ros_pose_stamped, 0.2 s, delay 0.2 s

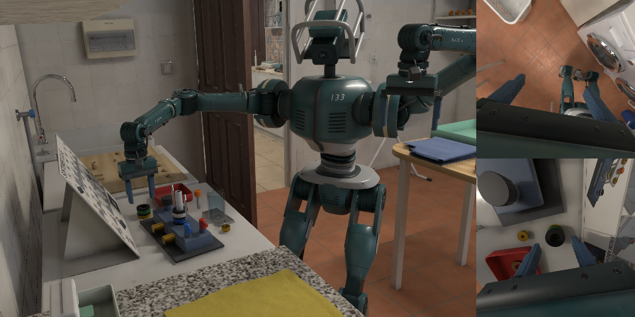R 561 -411 916, 0 0 -100, 89 -45 0, 57. L 319 313 1157, 0 0 -100, 0 -100 0, 110. Base. Camera 1408 499 1411, -80 -52 -30, -53 85 -5
right_pose: {position: {x: 0.5609, y: -0.4109, z: 0.9162}, orientation: {x: -0.852, y: -0.523, z: -0.001, w: 0.001}}
right_gripper: {position: 0.0574}
left_pose: {position: {x: 0.3192, y: 0.3129, z: 1.1570}, orientation: {x: -1.000, y: -0.001, z: 0.000, w: 0.000}}
left_gripper: {position: 0.1100}
base: {forward: 0.0000, left: 0.0000, turn_left: 0.000}

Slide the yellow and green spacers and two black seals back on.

right_pose: {position: {x: 0.5622, y: -0.4093, z: 0.9073}, orientation: {x: -0.852, y: -0.523, z: -0.002, w: 0.000}}
left_pose: {position: {x: 0.3189, y: 0.3129, z: 1.1570}, orientation: {x: -1.000, y: -0.001, z: 0.000, w: 0.000}}
base: {forward: -0.0001, left: -0.0001, turn_left: 0.000}
